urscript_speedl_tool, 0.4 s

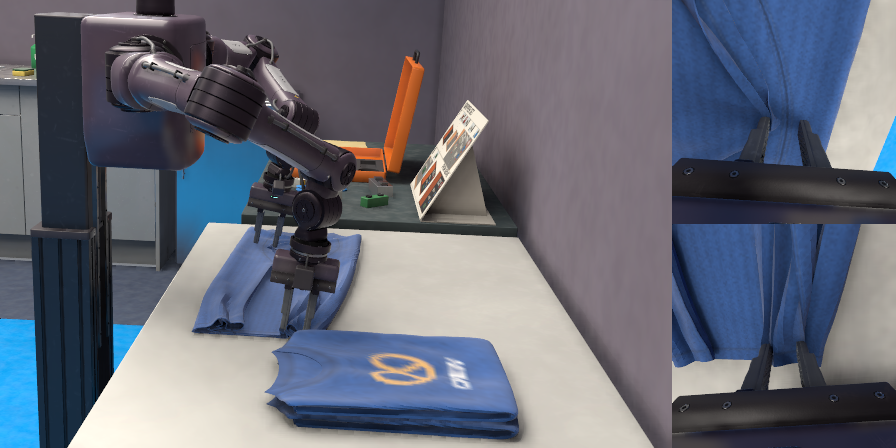R -44 564 1455, -14 99 0, 99 14 -4, 28. L -133 562 1963, -17 99 0, -99 -17 3, 32. Base. Camera 1387, 1 26 97, 100 -4 0

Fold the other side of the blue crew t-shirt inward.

speedl(in_tool([0.001, 0.003, 0.002, 0.00, 0.00, 0.00]), a=5) # right
rq_move(191) # right
speedl(in_tool([0.000, 0.000, 0.000, 0.00, 0.00, 0.00]), a=5) # left
rq_move(180) # left
set_base([0.000, 0.000, 0.000])
